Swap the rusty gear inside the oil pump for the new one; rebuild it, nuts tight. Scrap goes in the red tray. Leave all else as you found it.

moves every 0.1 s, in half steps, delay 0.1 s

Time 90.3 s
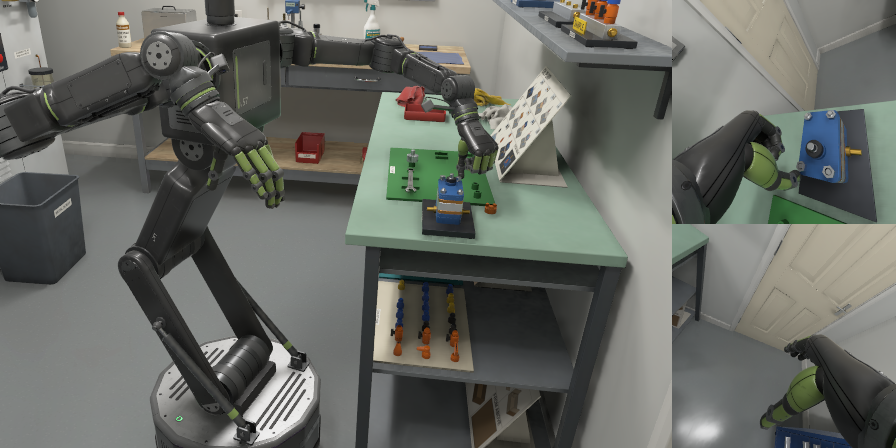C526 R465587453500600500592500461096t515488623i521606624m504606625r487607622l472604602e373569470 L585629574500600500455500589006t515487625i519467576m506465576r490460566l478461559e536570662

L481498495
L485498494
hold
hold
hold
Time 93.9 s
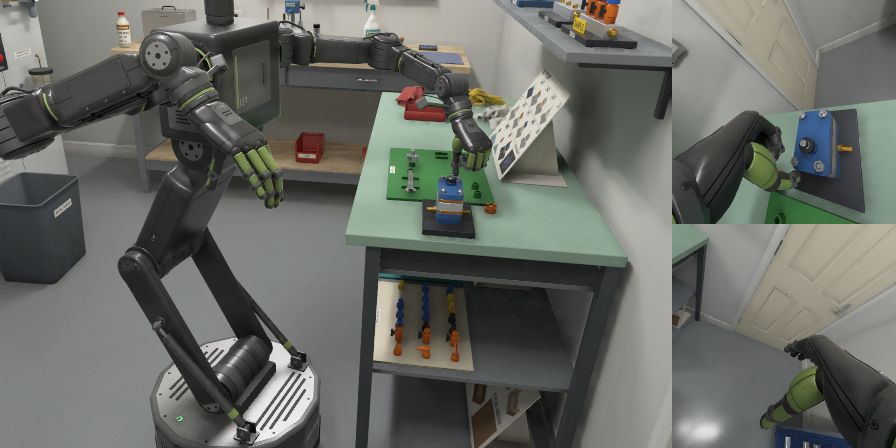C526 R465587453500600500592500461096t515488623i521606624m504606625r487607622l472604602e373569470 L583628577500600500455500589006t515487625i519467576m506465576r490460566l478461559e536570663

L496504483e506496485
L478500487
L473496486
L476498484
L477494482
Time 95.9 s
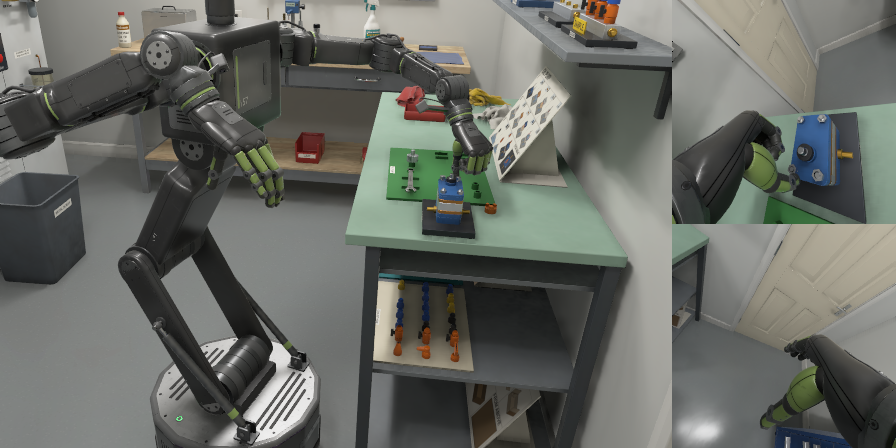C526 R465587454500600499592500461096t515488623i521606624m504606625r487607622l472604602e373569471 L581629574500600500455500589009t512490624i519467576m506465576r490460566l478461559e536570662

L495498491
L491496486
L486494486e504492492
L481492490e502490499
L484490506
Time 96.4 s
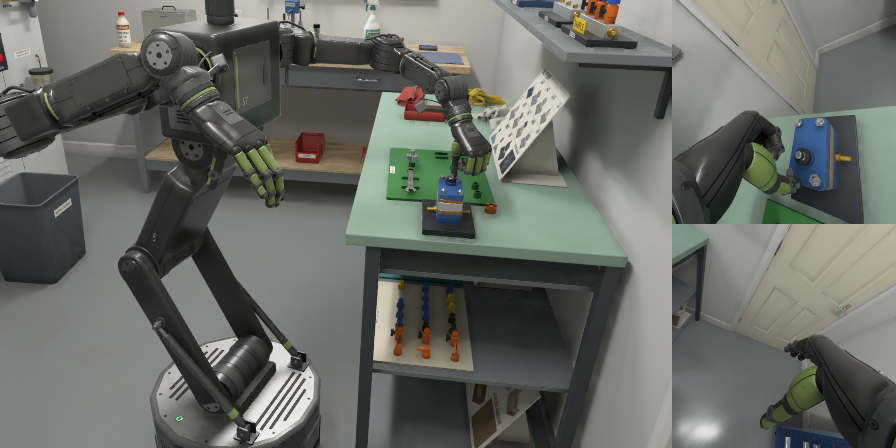C526 R465587454500600500592500461096t515488623i521606624m504606625r487607622l472604602e373569470 L580629572500600500455500589012t514493624i519467576m506465576r490460566l478461559e537569661

L495490525
L518492534
L537498532
L536506512
L521508491
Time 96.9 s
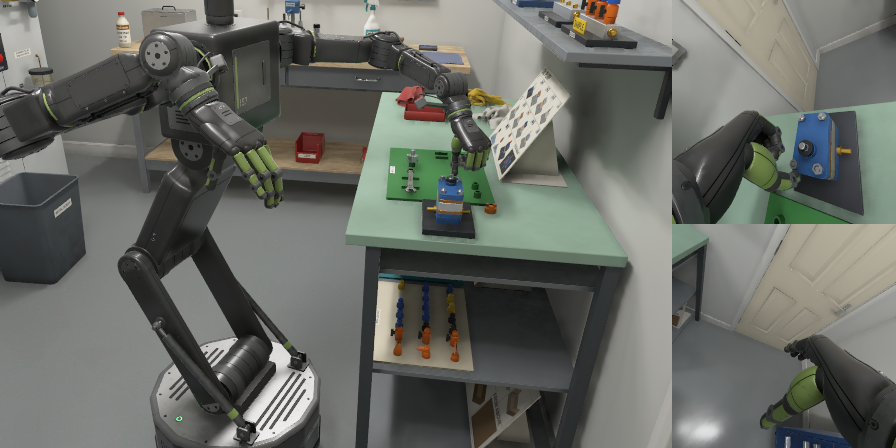C526 R465587454500600500592500461096t515488623i521606624m504606625r487607622l472604602e373569470 L583627577500600500455500589006t515487625i519467576m506465576r490460566l478461559e536569663

L500506484
L484502490
L478498495
L479498494
L485498494
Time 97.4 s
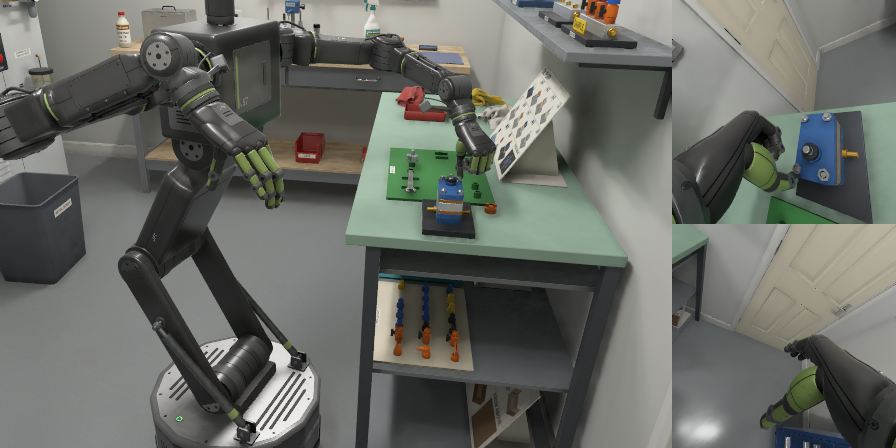C526 R465587453500600500592500461096t515488623i521606624m504606625r487607622l472604602e373569471 L583629574500600500455500589006t510487624i519467576m506465576r490460566l478461559e536570662

hold
hold
hold
L494498492
L490496488
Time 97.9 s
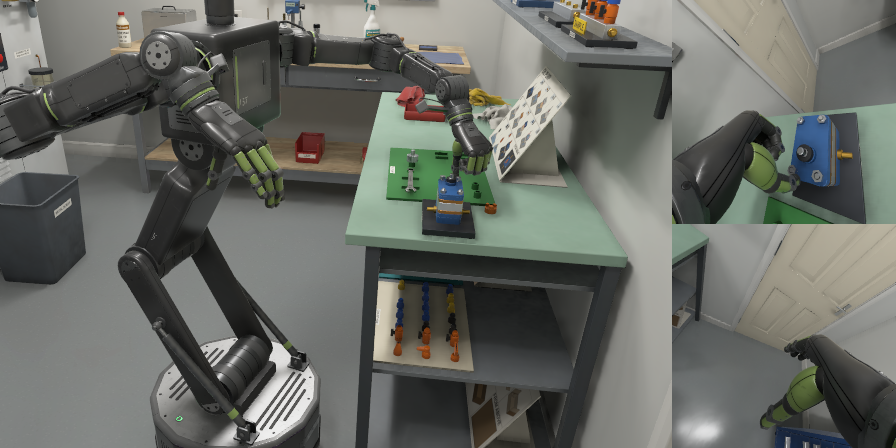C526 R465587453500600500592500461096t515488623i521606624m504606625r487607622l472604602e373569471 L581629573500600500455500589010t512491624i519467576m506465576r490460566l478461559e536570662

L486494486
L483492488
L484488503
L495490525
L518494534e496492514
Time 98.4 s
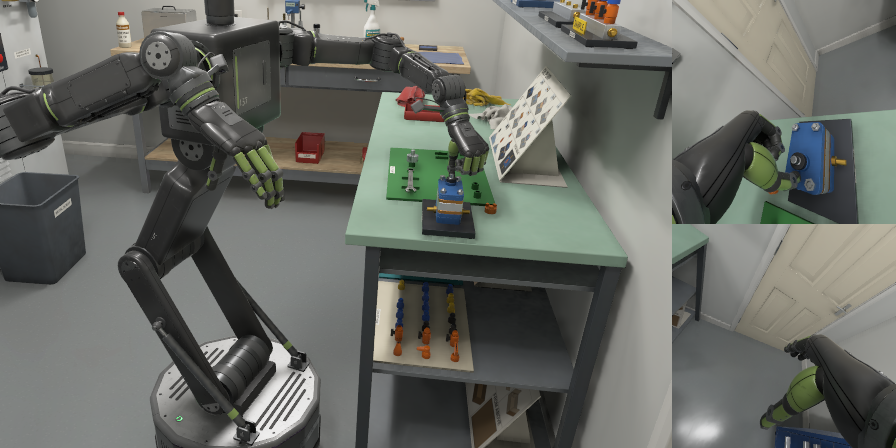C526 R465587453500600500592500461096t515488623i521606624m504606625r487607622l472604602e373569471 L578628571500600500455500589007t515488625i519467576m506465576r490460566l478461559e536569662

L538500533
L536502512
L519508489
L500504484
L484500490
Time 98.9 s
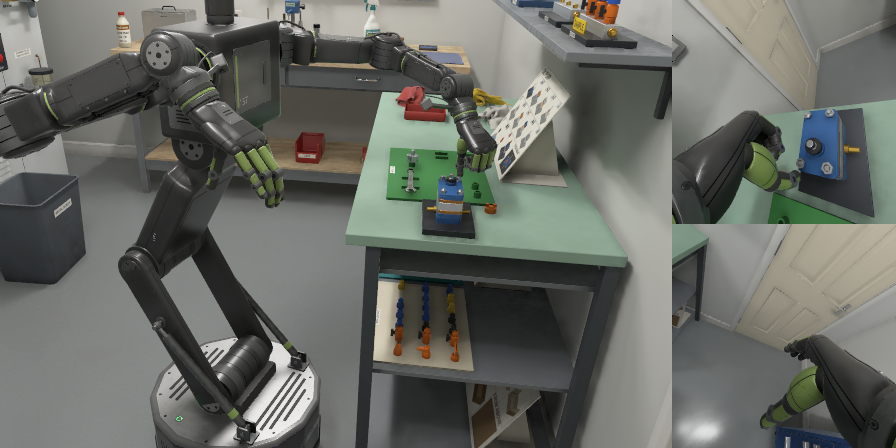C526 R465587453500600500592500461096t515488623i521606624m504606625r487607622l472604602e373569471 L585629575500600500455500589006t515487625i519467576m506465576r490460566l478461559e537569661

L479498494
L479498494
hold
hold
hold
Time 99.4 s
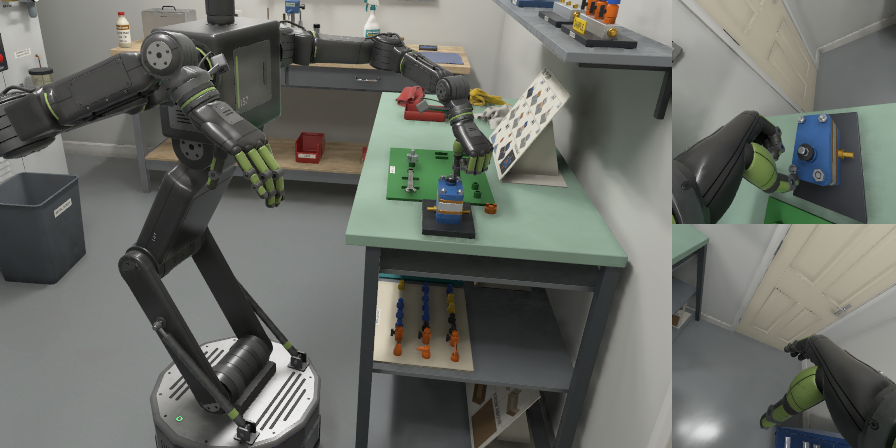C526 R465587454500600499592500461096t515488623i521606624m504606625r487607622l472604602e373569471 L581629574500600500455500589009t512490624i519467576m506465576r490460566l478461559e536569662

hold
L494498492
L488498486
L484494484
L483492488
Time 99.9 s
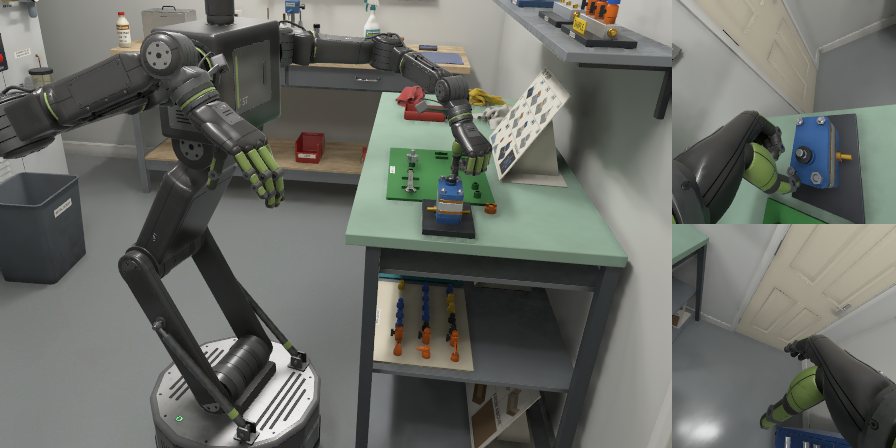C526 R465587454500600500592500461096t515488623i521606624m504606625r487607622l472604602e373569471 L581629573500600500455500589012t512493624i519467576m506465576r490460566l478461559e537569661

L484488503
L495490525
L517492536
L537498532
L536506512
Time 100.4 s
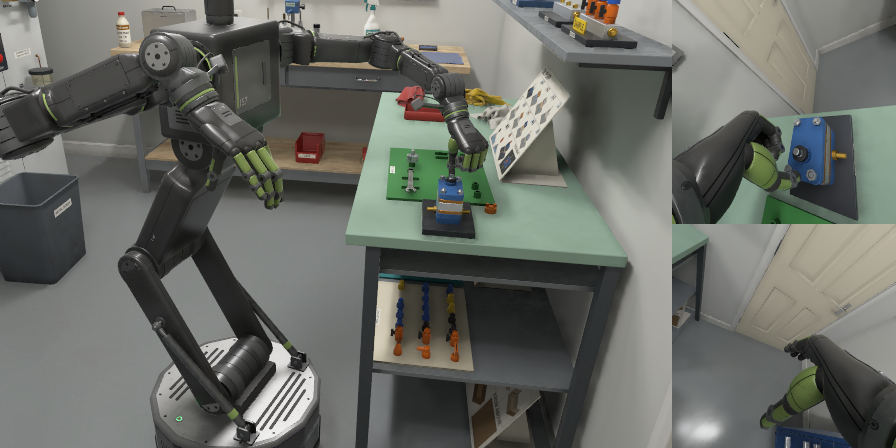C526 R465587453500600500592500461096t515488623i521606624m504606625r487607622l472604602e373569471 L580627575500600500455500589006t515487625i519467576m506465576r490460566l478461559e536569664

L521510491
L500506484
L484500490
L479498494
L479498494e502492499
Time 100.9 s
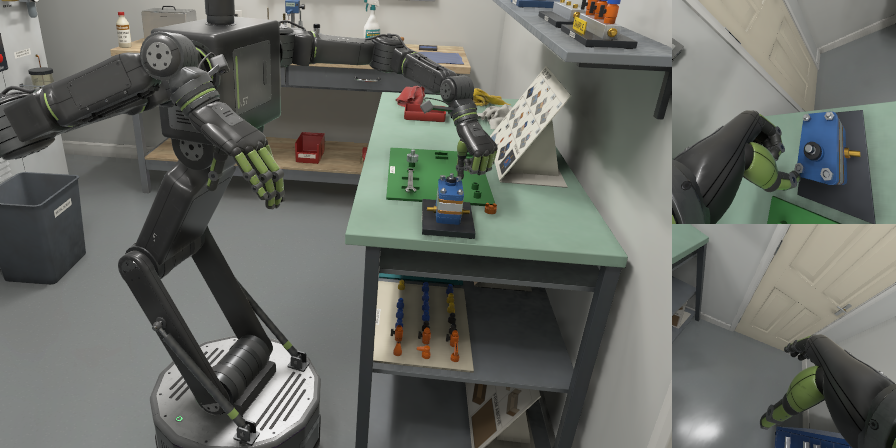C526 R465587453500600500592500461096t515488623i521606624m504606625r487607622l472604602e373569471 L583629574500600500455500589006t511487624i519467576m506465576r490460566l478461559e536570662

hold
L489496496
hold
hold
L496498493
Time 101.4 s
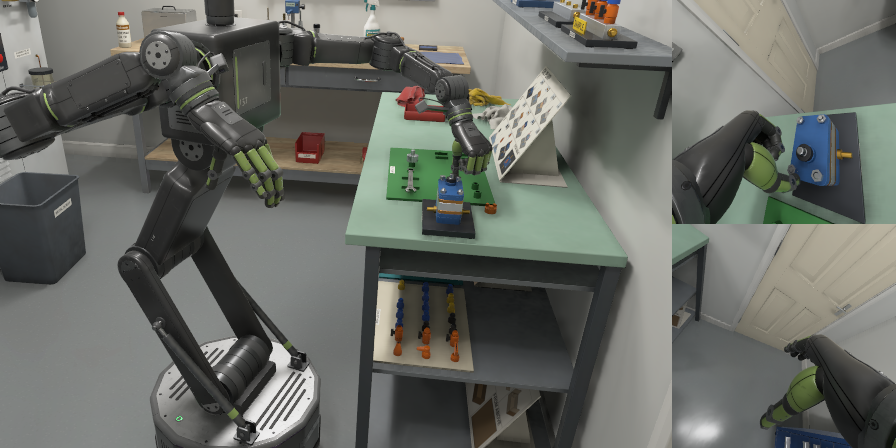C526 R465587453500600500592500461096t515488623i521606624m504606625r487607622l472604602e373569470 L581629574500600500455500589010t513491624i519467576m506465576r490460566l478461559e536569662

L491496486
L484494484
L483492488
L484488503
L495490525
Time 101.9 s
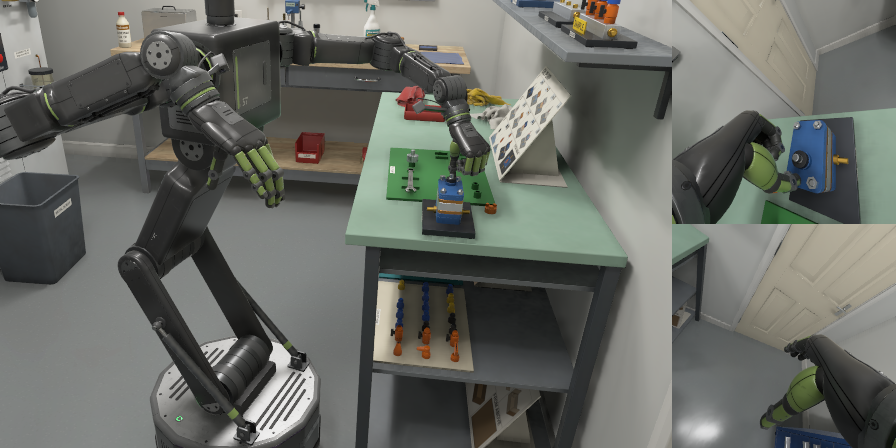C526 R465587453500600500592500461096t515488623i521606624m504606625r487607622l472604602e373569470 L579628571500600500455500589008t514489625i519467576m506465576r490460566l478461559e537569661

L517494536
L537500532
L536504512
L521506491
L500504484
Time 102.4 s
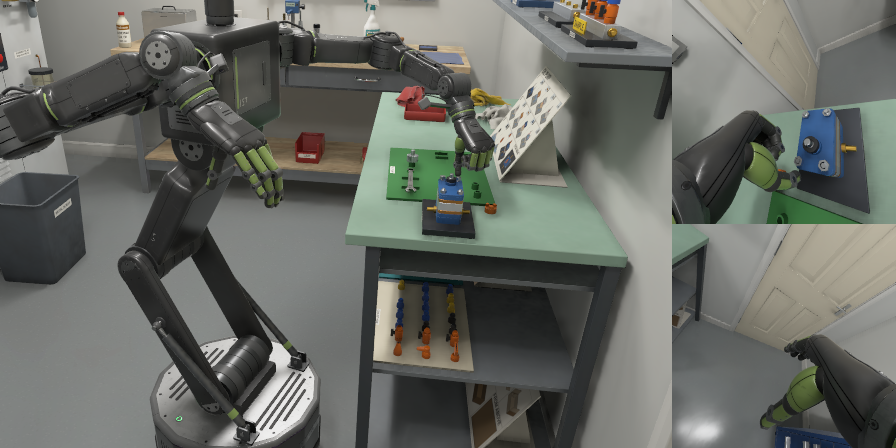C526 R465587454500600500592500461096t515488623i521606624m504606625r487607622l472604602e373569470 L584628576500600500455500589006t515487625i519467576m506465576r490460566l478461559e536569662

L484502490
L479498494
L479498494
hold
hold
